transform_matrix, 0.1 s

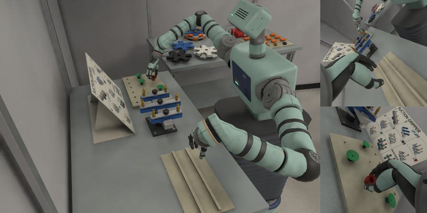R 484 -361 43, 0 0 -100, 80 61 0, 22, tips 13 20 105, 18 56 105, 3 54 105. L 442 355 140, 0 0 -100, -13 99 0, 36, tips 13 -15 104, 18 -64 105, 3 -63 105. Base. Camera 656 911 750, -13 -80 -58, -98 18 -3
right matrix: -0.605 0.796 0.000 0.484 0.796 0.605 -0.002 -0.361 -0.002 -0.001 -1.000 0.043; gripper: 0.022; thumb: 0.013 0.020 0.105; index: 0.018 0.056 0.105; middle: 0.003 0.054 0.105
left matrix: -0.992 -0.129 0.005 0.442 -0.129 0.992 0.000 0.355 -0.005 0.000 -1.000 0.140; gripper: 0.036; thumb: 0.013 -0.015 0.104; index: 0.018 -0.064 0.105; middle: 0.003 -0.063 0.105
base: 0.000 0.000 0.000

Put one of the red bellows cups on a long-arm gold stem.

right matrix: -0.606 0.795 0.000 0.484 0.795 0.606 -0.003 -0.361 -0.002 -0.002 -1.000 0.069; gripper: 0.007; thumb: 0.013 0.027 0.104; index: 0.017 0.052 0.105; middle: 0.003 0.050 0.104
